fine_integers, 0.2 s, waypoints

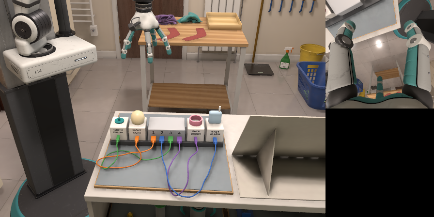R 427 273 1129, 0 0 -100, -88 47 0, 158, tips 0 -90 147, 86 -28 147, 53 73 147, -53 73 147, -85 -28 147. Base. Camera 1299 -414 1560, -64 56 -53, 67 75 0
42719,27329,112869,16169,-26929,84,15810,0,-9018,14660,8551,-2784,14671,5294,7271,14705,-5277,7301,14672,-8543,-2783,14694,0,0,0

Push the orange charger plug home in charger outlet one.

done
